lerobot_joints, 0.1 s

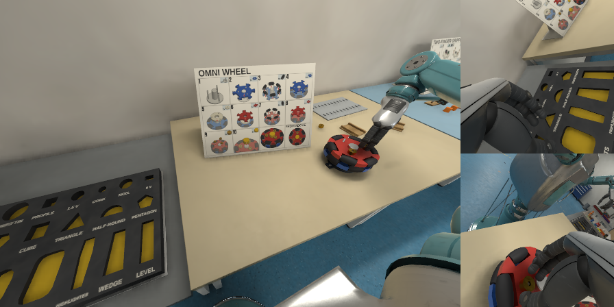R joints 131 80 -120 54 126 -116 -126, 364 -584 93, -1 3 -100, -28 96 3, 27, tips 15 26 124, 23 68 125, 6 68 125. L joints -11 75 61 131 104 -89 0, 363 360 173, 0 0 -100, -82 58 0, 31, tips 15 -24 125, 24 -70 126, 6 -70 125. Torso joints 207. Base. Head -23 44. Camera 187 -32 413, 66 -27 -70, -38 -92 0
{"right_j1.pos": 130.5, "right_j2.pos": 79.7, "right_j3.pos": -120.0, "right_j4.pos": 53.6, "right_j5.pos": 126.0, "right_j6.pos": -116.2, "right_j7.pos": -125.9, "right_grip.pos": 28, "right_thumb_x.pos": 14.9, "right_thumb_y.pos": 26.1, "right_thumb_z.pos": 124.0, "right_index_x.pos": 23.2, "right_index_y.pos": 67.5, "right_index_z.pos": 125.3, "right_middle_x.pos": 6.1, "right_middle_y.pos": 67.7, "right_middle_z.pos": 125.4, "left_j1.pos": -11.5, "left_j2.pos": 75.0, "left_j3.pos": 60.9, "left_j4.pos": 131.3, "left_j5.pos": 104.2, "left_j6.pos": -88.8, "left_j7.pos": 0.0, "left_grip.pos": 33, "left_thumb_x.pos": 15.0, "left_thumb_y.pos": -23.7, "left_thumb_z.pos": 124.8, "left_index_x.pos": 24.3, "left_index_y.pos": -69.9, "left_index_z.pos": 125.8, "left_middle_x.pos": 6.3, "left_middle_y.pos": -70.1, "left_middle_z.pos": 125.0, "t1.pos": 207.1, "forward.pos": 0.0, "left.pos": 0.0, "turn_left.pos": 0.0, "pan.pos": -22.5, "tilt.pos": 44.3}

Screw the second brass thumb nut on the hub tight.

{"right_j1.pos": 137.9, "right_j2.pos": 75.7, "right_j3.pos": -135.5, "right_j4.pos": 52.0, "right_j5.pos": 129.4, "right_j6.pos": -116.3, "right_j7.pos": -135.9, "right_grip.pos": 28, "right_thumb_x.pos": 14.3, "right_thumb_y.pos": 26.2, "right_thumb_z.pos": 124.1, "right_index_x.pos": 23.3, "right_index_y.pos": 66.9, "right_index_z.pos": 125.3, "right_middle_x.pos": 6.1, "right_middle_y.pos": 66.9, "right_middle_z.pos": 125.3, "left_j1.pos": -11.4, "left_j2.pos": 75.0, "left_j3.pos": 60.9, "left_j4.pos": 131.4, "left_j5.pos": 104.3, "left_j6.pos": -88.9, "left_j7.pos": 0.0, "left_grip.pos": 33, "left_thumb_x.pos": 14.9, "left_thumb_y.pos": -23.8, "left_thumb_z.pos": 124.8, "left_index_x.pos": 24.3, "left_index_y.pos": -70.0, "left_index_z.pos": 125.7, "left_middle_x.pos": 6.2, "left_middle_y.pos": -69.2, "left_middle_z.pos": 124.9, "t1.pos": 207.1, "forward.pos": 0.0, "left.pos": 0.1, "turn_left.pos": 0.0, "pan.pos": -22.4, "tilt.pos": 44.3}
